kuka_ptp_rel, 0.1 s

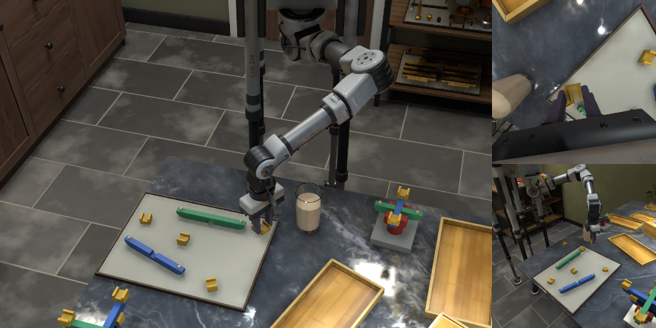R joints -34 107 109 98 75 70 -100, 753 -106 100, 0 0 -100, 66 -75 0, 30. Torso joints 566. Base. Camera 1881 -45 1358, -73 -6 -68, -5 100 -4

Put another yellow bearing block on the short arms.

PTP_REL {A1 -2.93, A2 -0.12, A3 -0.98, A4 0.26, A5 0.30, A6 0.48, A7 -0.06}
GRIP(19.6)
SET_torso({t1 1.7})
